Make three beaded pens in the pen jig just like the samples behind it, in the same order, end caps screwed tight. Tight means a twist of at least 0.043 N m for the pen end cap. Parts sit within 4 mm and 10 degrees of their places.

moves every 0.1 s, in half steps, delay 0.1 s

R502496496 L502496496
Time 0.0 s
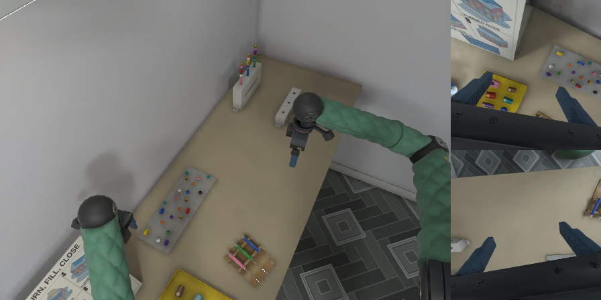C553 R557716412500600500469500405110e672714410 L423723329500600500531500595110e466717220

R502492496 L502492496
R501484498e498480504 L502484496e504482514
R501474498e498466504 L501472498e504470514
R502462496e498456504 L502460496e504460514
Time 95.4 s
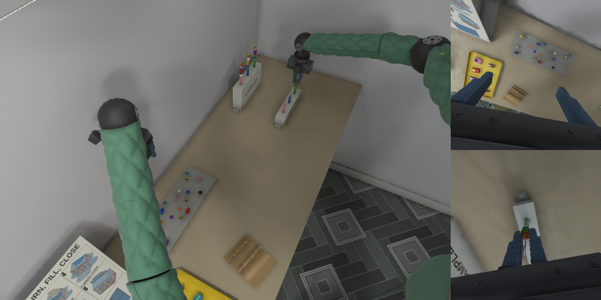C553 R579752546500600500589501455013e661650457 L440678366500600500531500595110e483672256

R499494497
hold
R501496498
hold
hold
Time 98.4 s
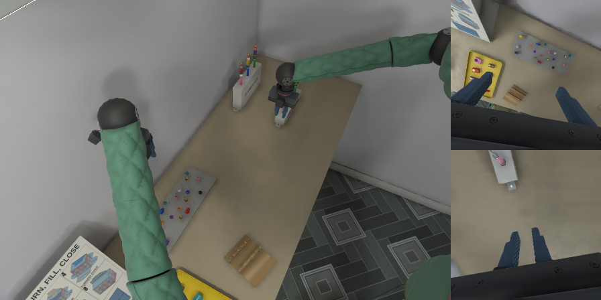C553 R550741476500600500589500455022e671642456 L440678366500600500531500595110e483672256

R434510420
R435514418
R432514419
R432512419
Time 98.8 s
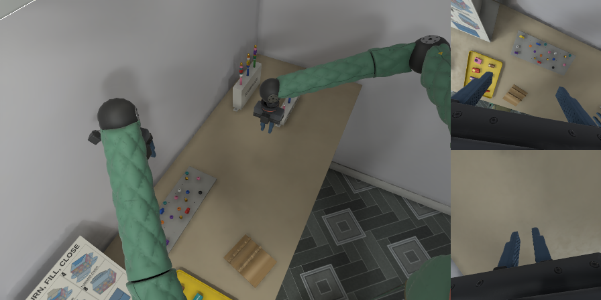C553 R535744459500600500589500455022e659650458 L440678365500600500531500595110e483672256

R432512419
R433512421e412548494
R431514418
R431514416
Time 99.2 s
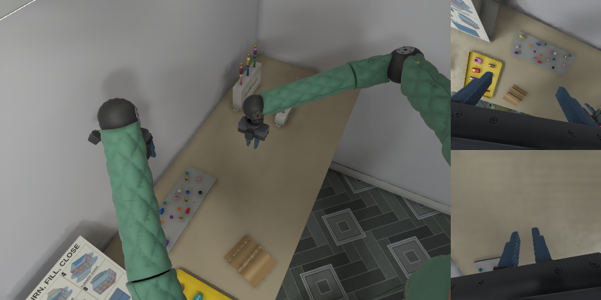C553 R520748441500600500589500455022e644659457 L440678365500600500531500595110e483672256

R434516415500500500503
R432512419
R432512419
R432514419502498501496e406542473
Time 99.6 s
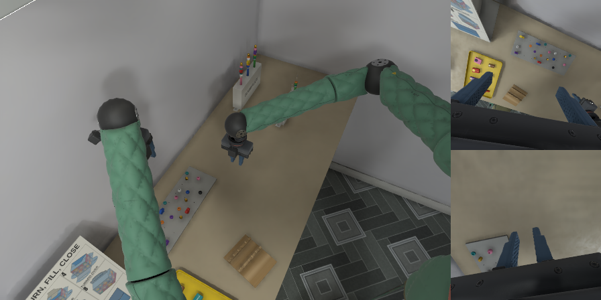C553 R504752424500600500589500455025e627669454 L440678365500600500531500595110e483672256

R435514418e410540470
R435512418e410540465
R433512417e408542460
R432512419e407536457
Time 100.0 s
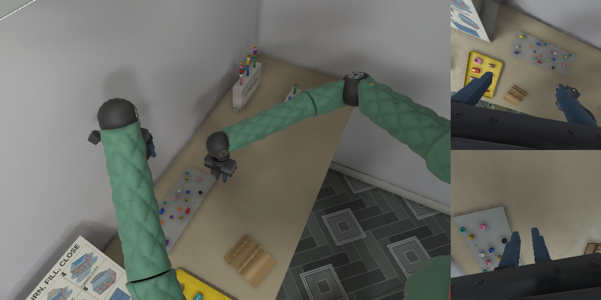C553 R489756406500600500590500456020e609677449 L440678365500600500531500595110e483672256

R434514420
R434514420
R435514418
R431514416
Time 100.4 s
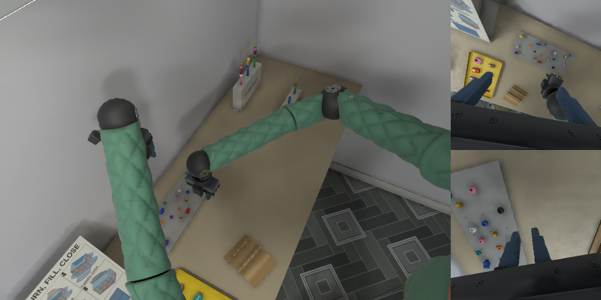C553 R474760389500600500590500456020e591684440 L440678365500600500531500595110e483672256

R431512416499500502503
R432512419
R435512422e414520432
R436512421502500501496e414516427
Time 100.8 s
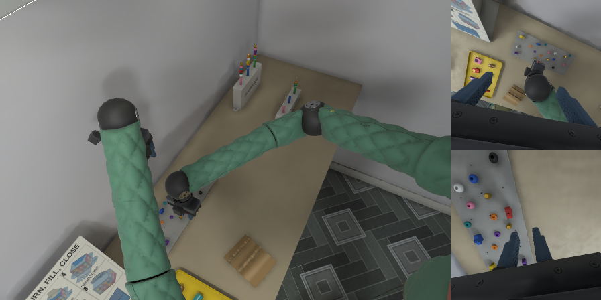C553 R459764371500600500590500456023e574690428 L440678365500600500531500595110e483672256

R436514421e417518422
R439520422
R451522440
R471524462
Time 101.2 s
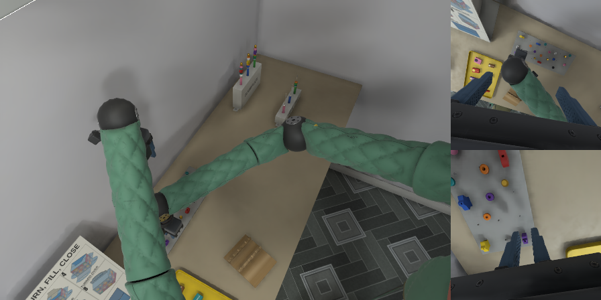C553 R445768354500600500590500456019e558693413 L440678365500600500531500595110e483672256

R487518482
R498506492
R502498496
hold
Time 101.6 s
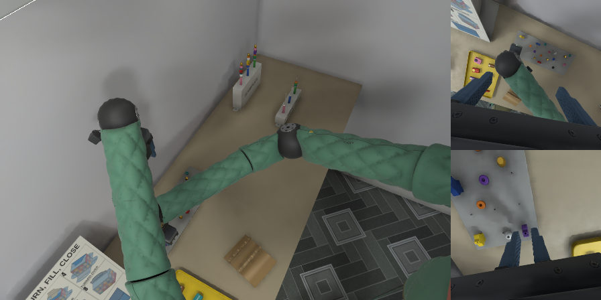C553 R442772351500600500590501456019e554695408 L441678366500600500531500595110e483672257

hold
hold
hold
R501498498
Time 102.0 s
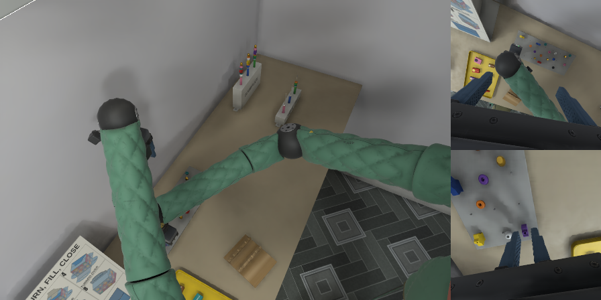C553 R442772351499600500590501456019e554695407 L440678365500600500531500595110e483672256

hold
hold
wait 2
R501504498
R501512498
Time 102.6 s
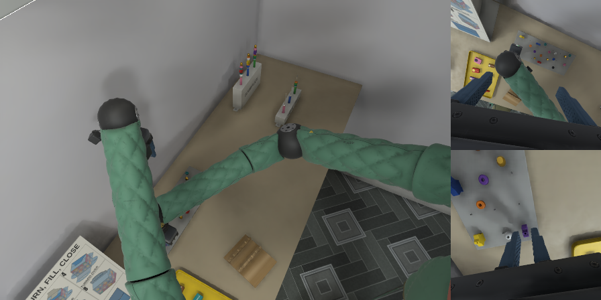C553 R442772351499600500590501456019e554695407 L441678366500600500531500595110e483672257

R503516499
R502516501
R502510501
R501502498
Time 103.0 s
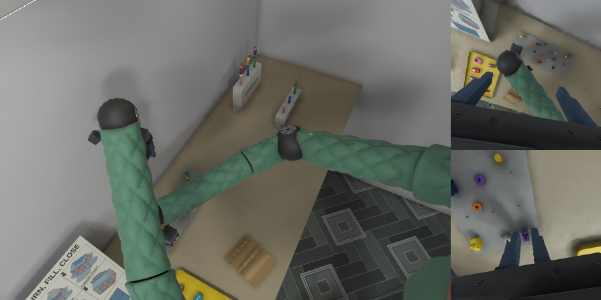C553 R442776351500600500590501456019e554697406 L440678365500600500531500595110e483672257

hold
R502496496500500500488
hold
hold
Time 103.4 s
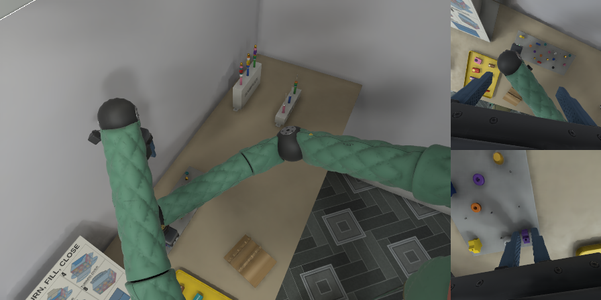C553 R442776351500600500590500456019e554697406 L441678365500600500531500595110e483672257

hold
hold
hold
R501486498
R501464498
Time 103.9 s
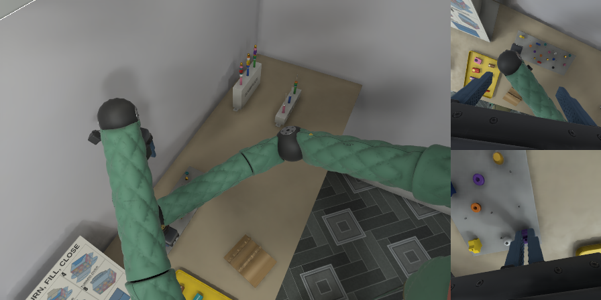C553 R442776351500600500590500456008e554697406 L440678365500600500531500595110e483672257

R501450498
R503454499
R502466496
R501482498
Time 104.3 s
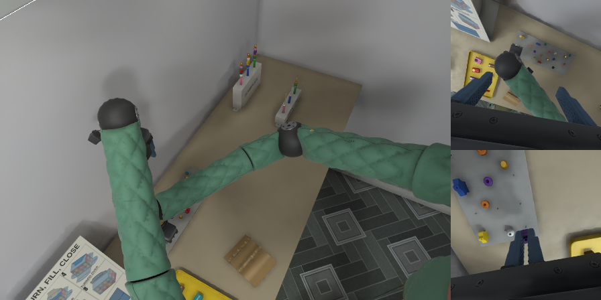C553 R442767352499600500590501456008e555694408 L441678365500600500531500595110e483672257

hold
hold
hold
R517492516e502494505
R533486536
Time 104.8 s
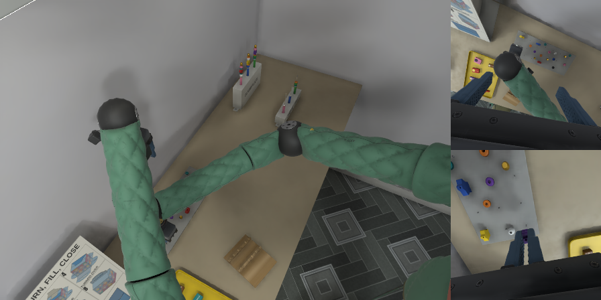C553 R442767352500600500590500456008e554694409 L440678365500600500531500595110e483672257

R551482557
R564482568
R570480578
R570480578
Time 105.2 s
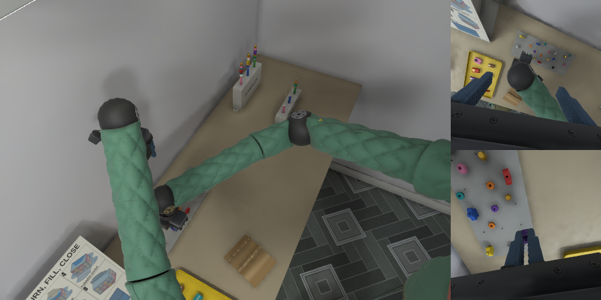C553 R452764363499600500590501456008e565691420 L441678366500600500531500595110e483672257

R571480576e562480553
R570478573
R569478575
R571480576
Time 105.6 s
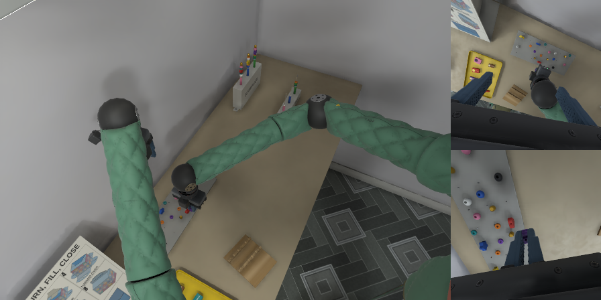C553 R467760381499600500590501456008e581686434 L440678365500600500531500595110e483672256

R568478572
R569478575
R569482575
R570482578e567472531
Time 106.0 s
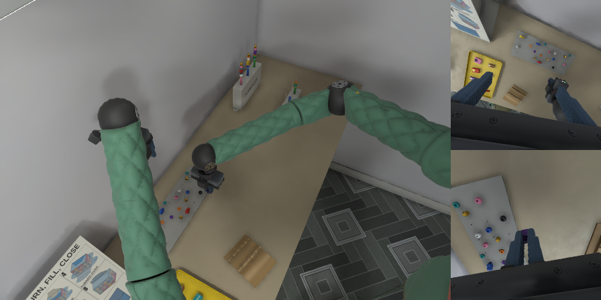C553 R482756398499600500590501456008e599681444 L441678366500600500531500595110e483672256

R569480575e564466529
R568478572
R570478573
R569478575
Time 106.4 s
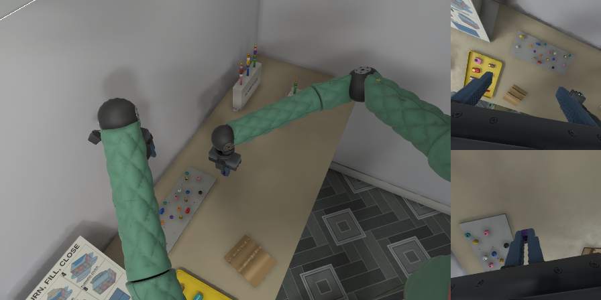C553 R497752415499600500590501456008e617673452 L441678366500600500531500595110e483672256

R570478578
R569480575
R568480577
R570478578
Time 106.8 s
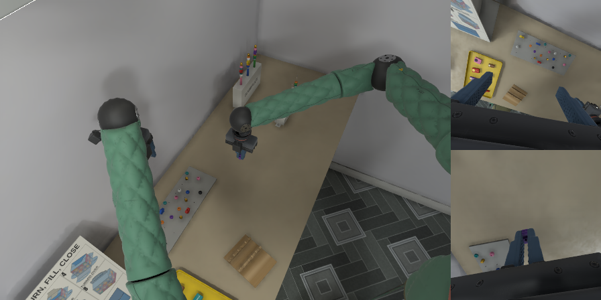C553 R512748432499600500590501456008e634665456 L441678366500600500531500595110e483672256

R570478578500498500500
R569480575
R567478574
R567478574
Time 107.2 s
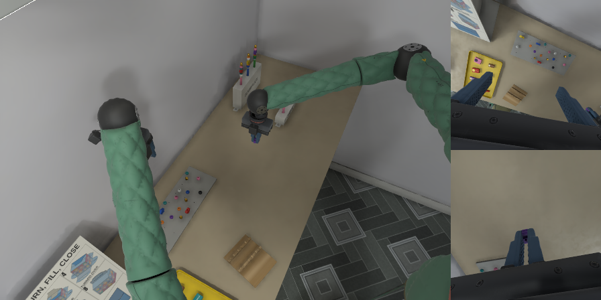C553 R527745450499600500590501457008e650656458 L441678366500600500531500595110e483672256

R568480577
R570480578
R569478575
R569478575
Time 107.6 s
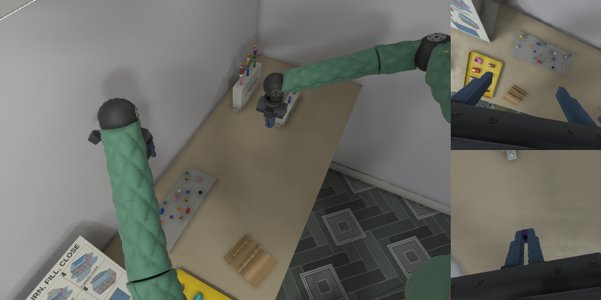C553 R542741467499600500590501457008e664647457 L441678366500600500531500595110e483672256

R568478577
R569478580
R568478581
R563480581
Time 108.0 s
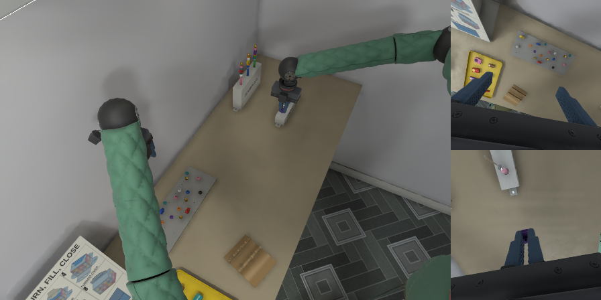C553 R557737485499600500590500457008e674639456 L441678366500600500531500595110e483672256

R557482580
R553482583
R548486589
R541490594
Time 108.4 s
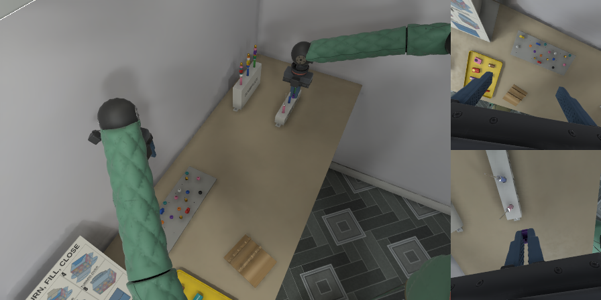C553 R570734504499600500590500457008e680634454 L441678365500600500531500595110e483672256

R536492598
R531494598
R519498596
R509498593
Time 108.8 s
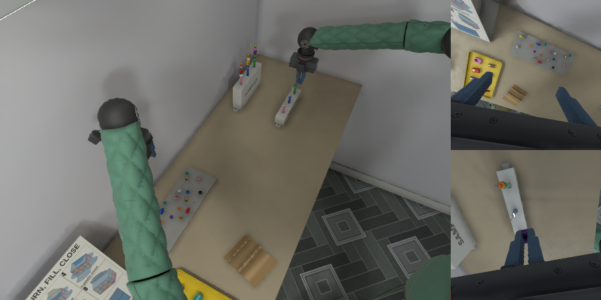C553 R577733525499600499590500457008e677636455 L441678366500600500531500595110e483672256

R500500572e426550515
R495502547
R493496526
hold
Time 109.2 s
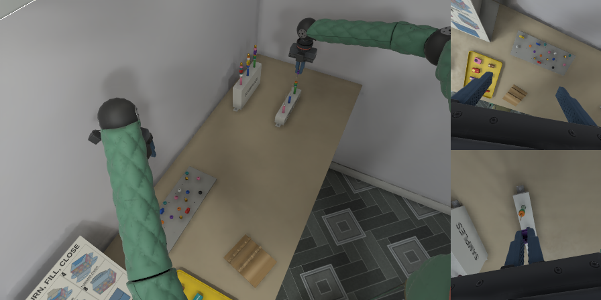C553 R578734543499600499590500457008e668643457 L440678366500600500531500595110e483672256

hold
hold
hold
hold
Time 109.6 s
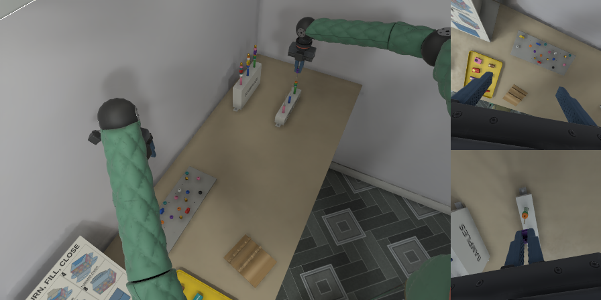C553 R578734543500600500590500457008e667643457 L441678365500600500531500595110e483672256

R506510510
R512518520
R511512513
hold
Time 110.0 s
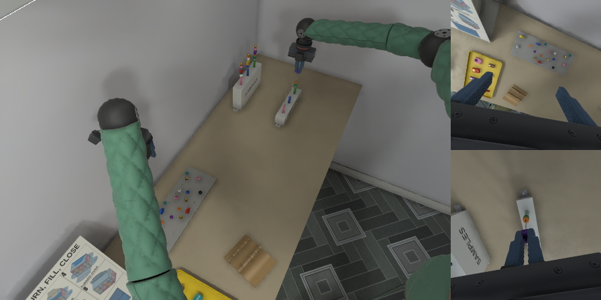C553 R579736546500600500590500457008e665645457 L440678365500600500531500595110e483672256

R504494497
hold
hold
R501496498
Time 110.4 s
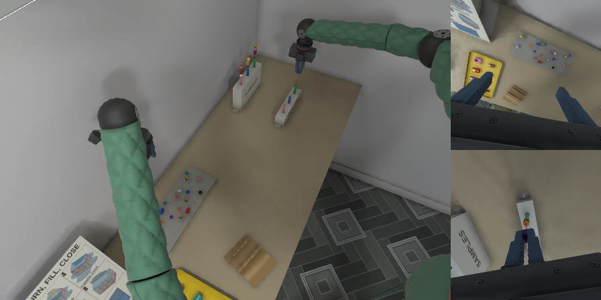C553 R579737547499600500590500457008e665645457 L441678365500600500531500595110e483672256

hold
hold
hold
hold
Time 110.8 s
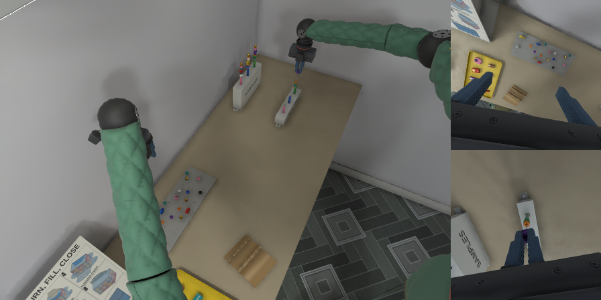C553 R579737547500600500590500457008e665645457 L441678366500600500531500595110e483672256

hold
R503492495
hold
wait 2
R500500496
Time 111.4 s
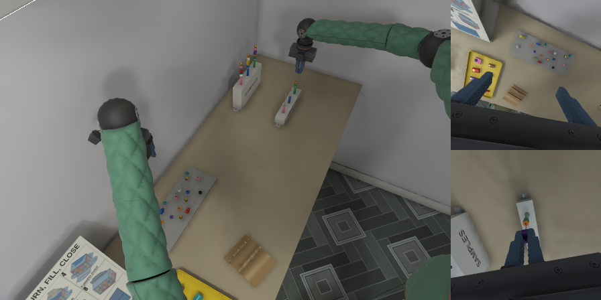C553 R579737546500600500590500457008e665645457 L441678365500600500531500595110e483672256

R498502495
R498502495
R500502496
R500504496
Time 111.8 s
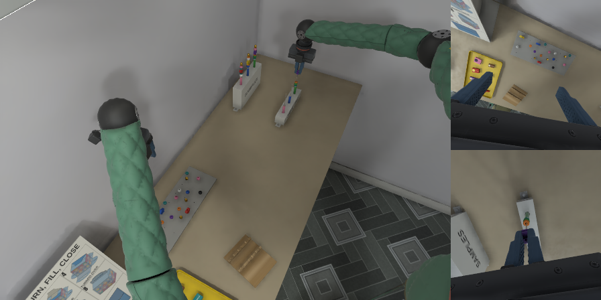C553 R579738546500600500590500457008e665645457 L441678366500600500531500595110e483672256

R502504496
R504510497
R505518496
R503526495
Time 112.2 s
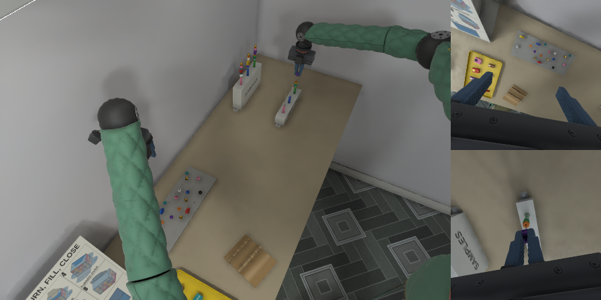C553 R579741546500600500590500457008e664646457 L441678365500600500531500595110e483672256

R502530496
R502526496
R502520496
R502508496
